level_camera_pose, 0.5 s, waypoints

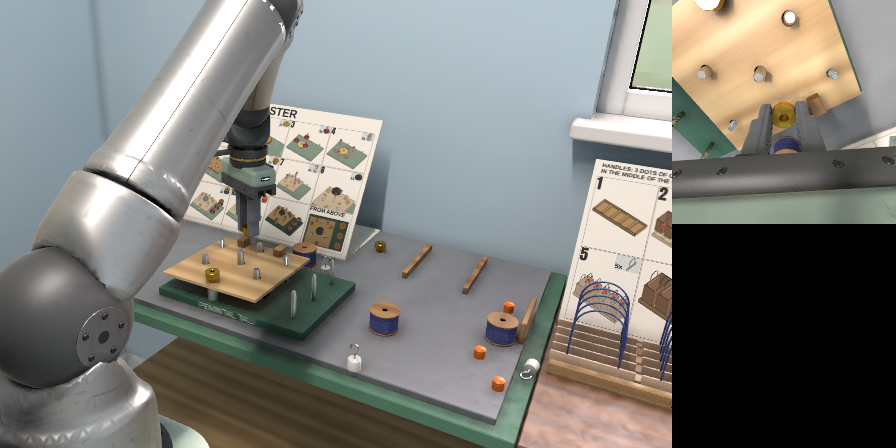R -140 421 1007, 0 100 -1, -63 0 77, 22. Base. Camera 539, 2 38 93, 100 -5 0
R465605502500600499437500577022 B500500500

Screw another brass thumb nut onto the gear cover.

R451609509499600500409499542000
